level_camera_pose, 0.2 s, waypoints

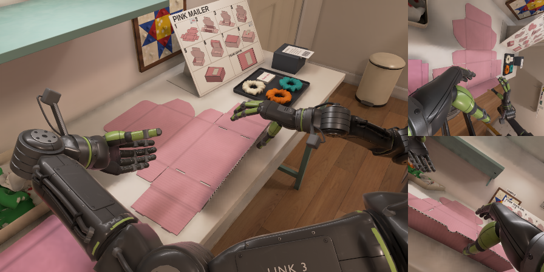R 124 511 638, -59 78 21, -67 -62 41, 91, tips 15 -6 124, 21 100 126, 4 100 125, -12 99 122, -28 100 104. L -107 405 473, 94 7 34, 26 -78 -56, 96, tips 15 12 123, 21 -106 124, 4 -106 125, -12 -106 122, -28 -104 102. Base. Camera 596, 0 64 77, 100 0 0
R531628409441578521433438541091t500500500i500500500m500500500r500500500l500500500 L473601368594507534526422444096t500500500i500500500m500500500r500500500l500500500 B500500500

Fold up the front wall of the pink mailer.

R530630406445583507427448545076t500510500i500490500m500491500r500491500l501490505 L470601369590497544523418448096t500499500
